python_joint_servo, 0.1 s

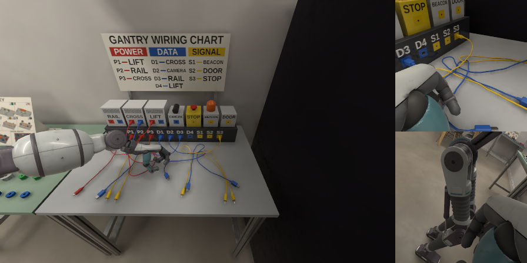R joints 77 138 -121 134 121 -48 -131, -24 -471 12, -4 0 -100, 2 100 0, 12, tips 24 36 133, 26 81 136, 8 54 93. L joints 101 61 -100 102 116 -36 -11, 651 182 39, -31 -36 -88, -76 65 0, 14, tips 24 -34 133, 26 -83 135, 8 -54 93. Torso joints 479. Base. Head 0 37. Camera 204 1 606, 80 0 -60, 0 -100 0
right.servo_j([1.348, 2.401, -2.112, 2.330, 2.117, -0.841, -2.281])
right.gripper.move(0.012)
right.move_thumb(0.024, 0.036, 0.133)
right.move_index(0.026, 0.081, 0.136)
right.move_middle(0.008, 0.054, 0.093)
left.servo_j([1.760, 1.059, -1.745, 1.778, 2.033, -0.621, -0.198])
left.gripper.move(0.014)
left.move_thumb(0.024, -0.034, 0.133)
left.move_index(0.026, -0.083, 0.135)
left.move_middle(0.008, -0.054, 0.093)
torso.move(0.479)
base.move(0.000, 0.000, 0.000)
head.move(0.000, 0.647)

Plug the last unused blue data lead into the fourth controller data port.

right.servo_j([1.347, 2.401, -2.112, 2.331, 2.116, -0.840, -2.280])
right.gripper.move(0.011)
right.move_thumb(0.024, 0.035, 0.133)
right.move_index(0.026, 0.080, 0.135)
right.move_middle(0.008, 0.055, 0.093)
left.servo_j([1.758, 1.060, -1.742, 1.773, 2.035, -0.626, -0.202])
left.gripper.move(0.015)
left.move_middle(0.008, -0.055, 0.092)
head.move(-0.003, 0.647)
